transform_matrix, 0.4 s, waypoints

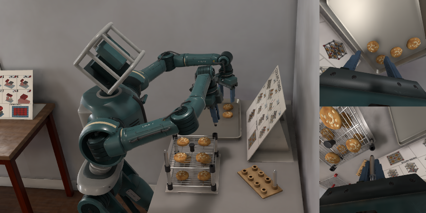R 438 101 209, 16 -5 -99, 28 96 0, 14. L 473 456 115, 0 0 -100, -71 71 0, 68. Base. Camera 539 -1399 1127, -19 85 -49, 98 16 -11
right matrix: -0.947 0.279 0.161 0.438 0.275 0.960 -0.046 0.101 -0.168 0.000 -0.986 0.209; gripper: 0.014
left matrix: -0.709 -0.705 0.002 0.473 -0.705 0.709 0.000 0.456 -0.002 -0.001 -1.000 0.115; gripper: 0.068
base: 0.000 0.000 0.000

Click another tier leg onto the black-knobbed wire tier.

right matrix: -0.947 0.279 0.159 0.431 0.275 0.960 -0.044 0.108 -0.165 0.002 -0.986 0.185; gripper: 0.000
left matrix: -0.708 -0.707 0.000 0.473 -0.707 0.708 -0.002 0.456 0.002 -0.001 -1.000 0.114
